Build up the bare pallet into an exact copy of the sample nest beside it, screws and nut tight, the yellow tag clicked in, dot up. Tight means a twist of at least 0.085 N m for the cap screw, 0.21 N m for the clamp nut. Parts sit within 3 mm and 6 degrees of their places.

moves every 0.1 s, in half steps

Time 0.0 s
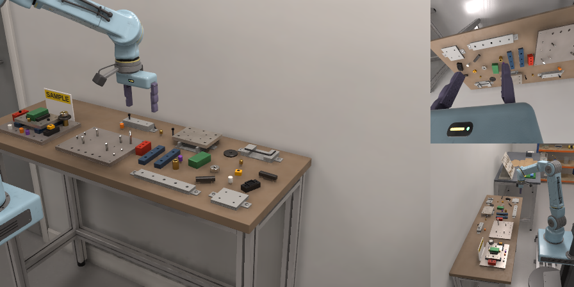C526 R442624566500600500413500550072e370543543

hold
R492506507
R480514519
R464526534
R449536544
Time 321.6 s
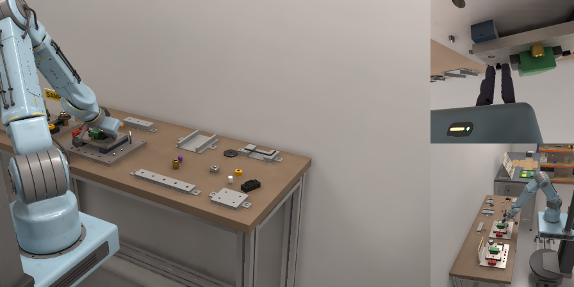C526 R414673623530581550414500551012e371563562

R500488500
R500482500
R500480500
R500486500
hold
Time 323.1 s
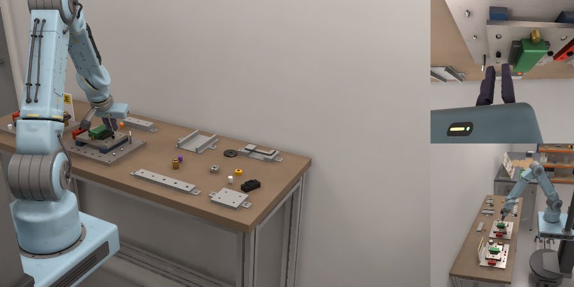C526 R414666622510594531403502525012e403554556

R497498499471452503500
R502500499470448501500
R501500497470444499500
R500500496470444499500
R501502497476444499500
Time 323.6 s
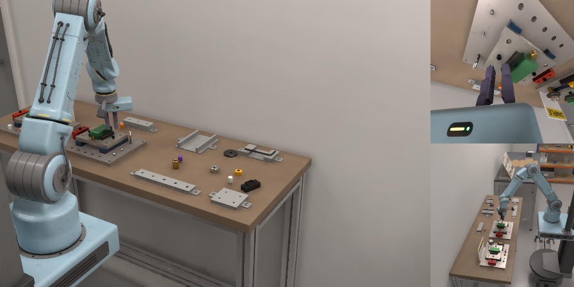C526 R414666622500600503404501471012e416559560

R502502499487440499500
R504502499496438500500
R503502497500438500500
R504504499500438500500
R502504499500438500500
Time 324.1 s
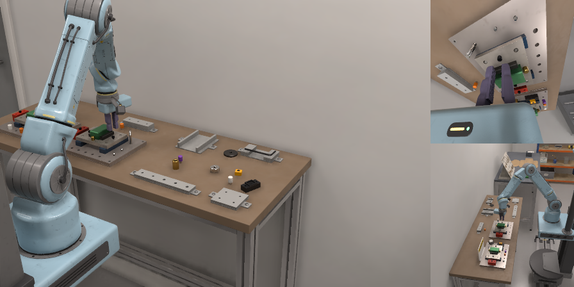C526 R414666621500600500432500426012e422561561

R502504499500438500500
R504502499500438500500
R504502499500438500500
R504502499501438502500
R503504497501438502500
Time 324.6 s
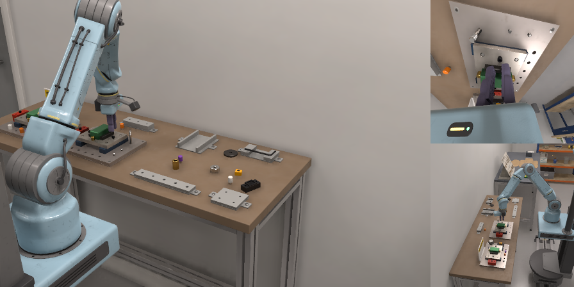C526 R415667621500600500485500401012e428563561

R503504497500438500500
R504504499500438500500
R503506501500438500500
R503508501500438500500
R501510502500438500500
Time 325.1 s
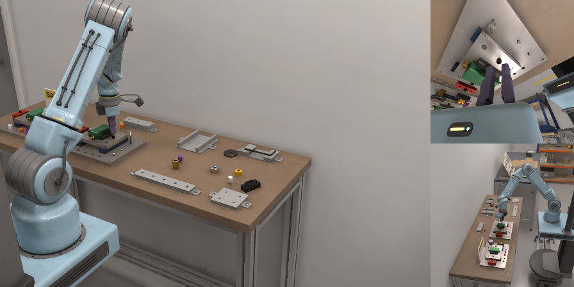C526 R416669621500600500543500410012e434565561

R503510501500438500500
R503510503500438500500
R503506503500446500500
R503504501500460500500
R500504500500476500500
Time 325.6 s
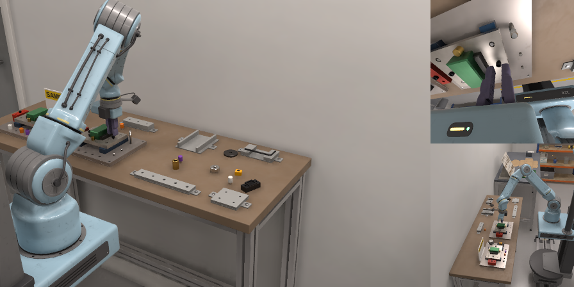C526 R417671621500600500584500445012e439568562

R500502500500490500500
hold
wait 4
R500502500
R500504500
R500508500
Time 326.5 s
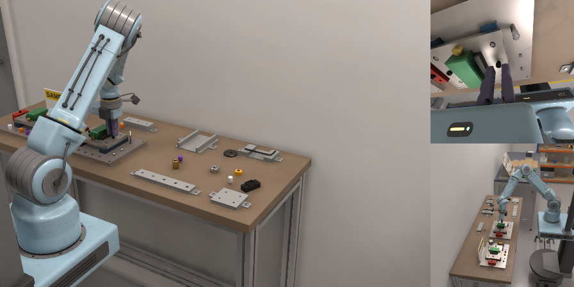C526 R417671621500600500585500447012e439569562

R500510500
R500510500
R500510500
R500508500
R500506500
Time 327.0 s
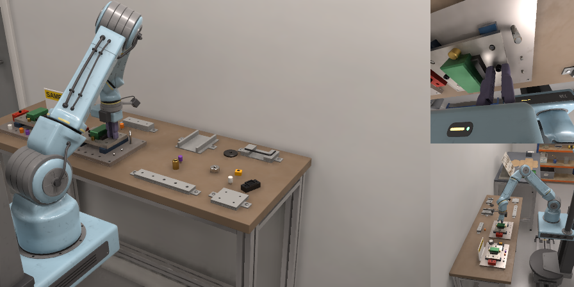C526 R417674621500600500585500447012e439570563

R500504500
hold
hold
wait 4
R498500501
R496500501500500500487
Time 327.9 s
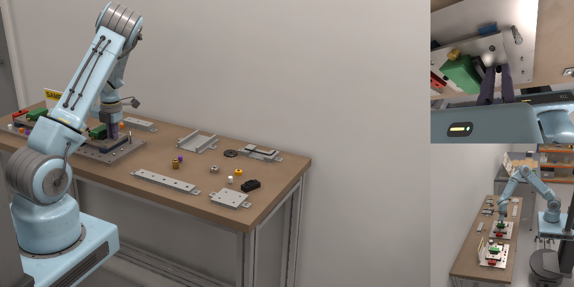C526 R416674621500600500585500447012e439570563

hold
hold
hold
hold
hold
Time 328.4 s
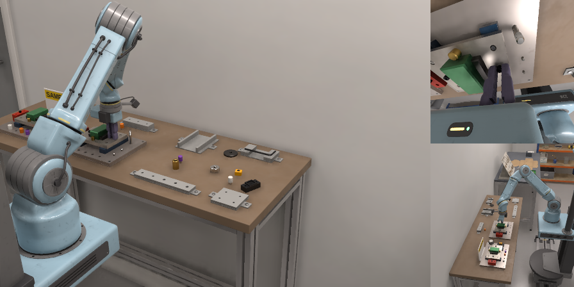C526 R416674622500600500585500447008e439571564

hold
hold
R500502500500506500500
R499502498500530500500
R497502499500558500500
R497502497500582500500
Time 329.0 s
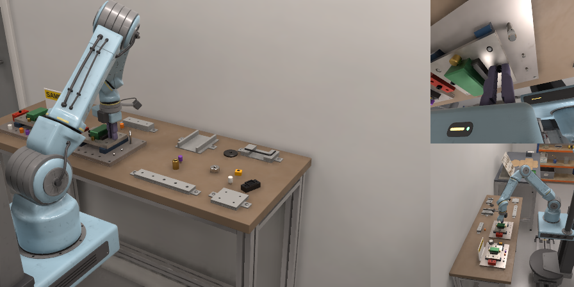C526 R416674621500600500575500434008e437569564

R497502497500598500500
R497502497500602500500
R495502498500602500500
R495502498500602500500
R495500498500604500500
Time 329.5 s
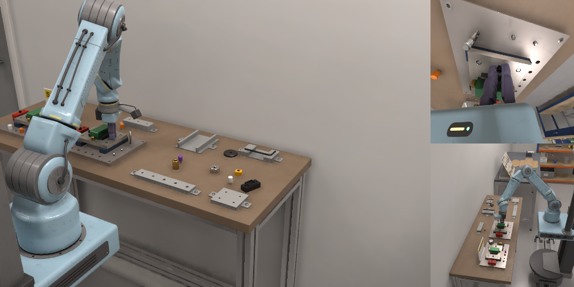C526 R415675621500600500484500401008e428566565

R496500500500602500500
R496500500498602501500
R496500501498604501500
R496500501500602500500
R496500501500602500500
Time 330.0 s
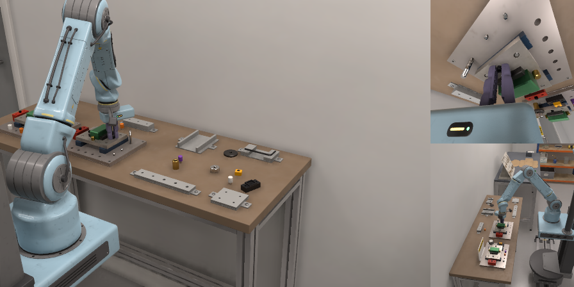C526 R414675622500600500409500458008e418564566

R498500501498604501500
R499500503498604501500
R499500503498602501500
R499502503498602501500
R499502503500602500500
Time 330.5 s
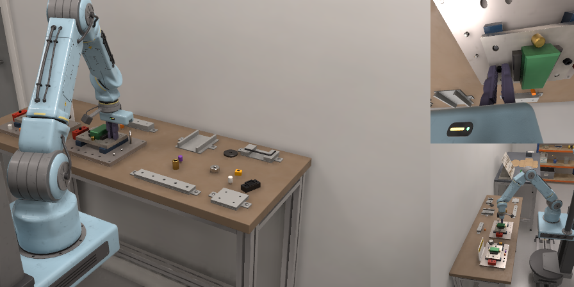C526 R414675623500600500414500552008e408564568

R501502502500602500500
R501502502498602501500
R501502502499602503500
R501502502501604502500
R503502501500602500500
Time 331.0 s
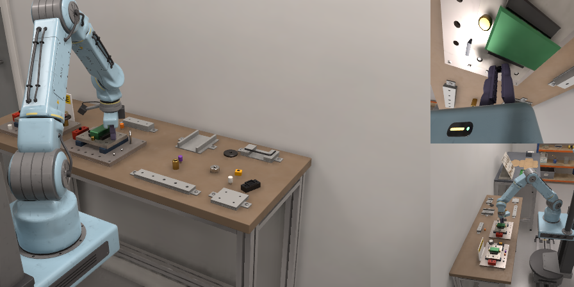C526 R415675623500600500495500600008e398565570

R502502499500602500500
R500502500500602500500
R499502498500602500500
R499502498500602500500
R499502498500602500500
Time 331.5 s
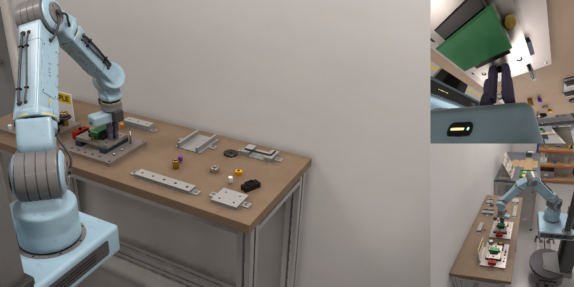C526 R416675623500600500573500568008e387567571

R499502496500602500500
R499502496500600500500
R499500496502590499500e465514505
R499500498502572499500
R499500498500542500500
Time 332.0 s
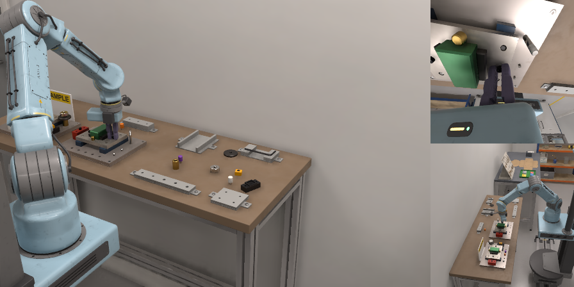C526 R416675622500600500598500479008e377571573

hold
R498500501500502500500
hold
hold
R500500500500500500514
R502498499500500500504
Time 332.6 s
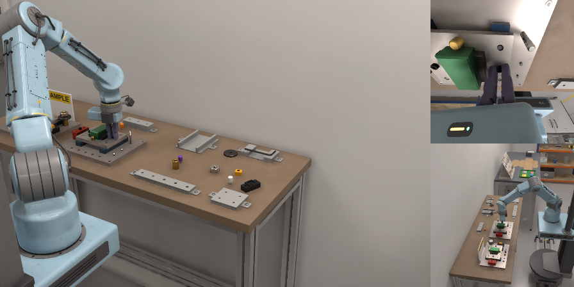C526 R416675622500600500596500472009e376572573

hold
R502500499500494500500
R503500501500468500500
R501498504500440500500
R500498506500418500500
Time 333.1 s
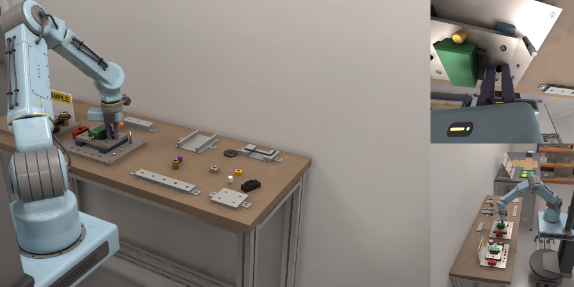C526 R417674622500600500600500495012e379570573

R500500506500404500500
R498500505500398500500
R498500505500398500500
R495500504498398501500
R495500504498396501500
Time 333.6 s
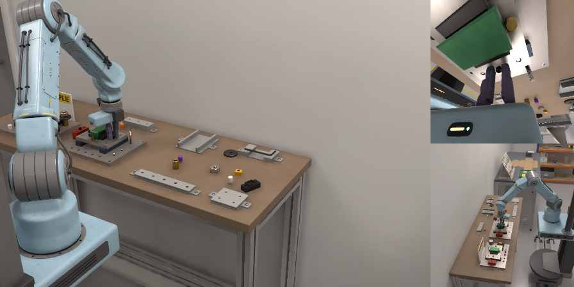C526 R416674623500600500570500571012e390566571

R494500502500396500500
R496500501500398500500
R496500500500398500500
R494500500500398500500
R493500498500396500500
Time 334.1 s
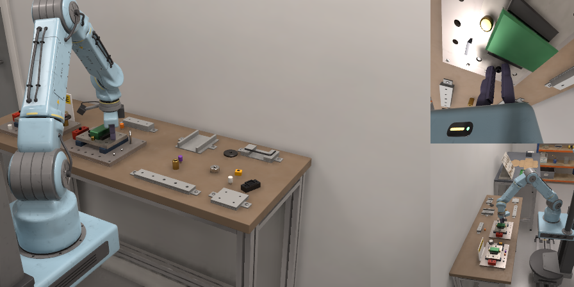C526 R415674624500600500471500596012e400564569

R495500498500396500500
R496500495500398500500
R496500495500398500500
R496500495500398500500
R498500494500400500500
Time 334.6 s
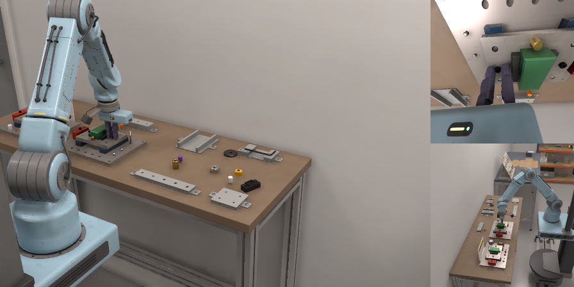C526 R413674623500600500404500529012e410564567

R500498494500398500500
R502498493500398500500
R502500495500398500500
R502500495500398500500
R503500497500398500500
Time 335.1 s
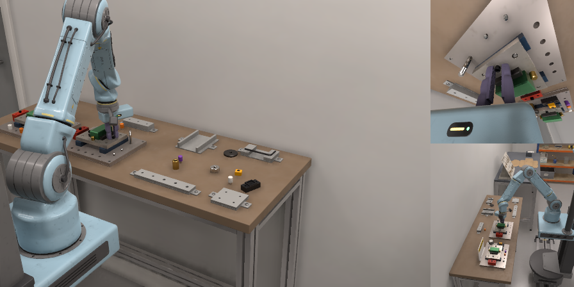C526 R414674621500600500423500437012e420564565

R505500496500400500500
R506500498500398500500
R507500497500398500500
R506500498500398500500
R506502500500398500500
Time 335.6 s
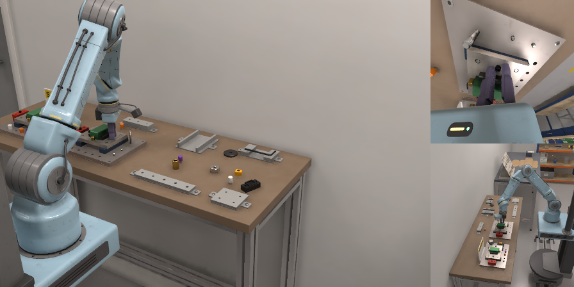C526 R415674621501600500499500400012e430566564

R505502502500398500500
R506502504500400500500
R505500502498412501500
R503500503498428501500
R501500504501458502500
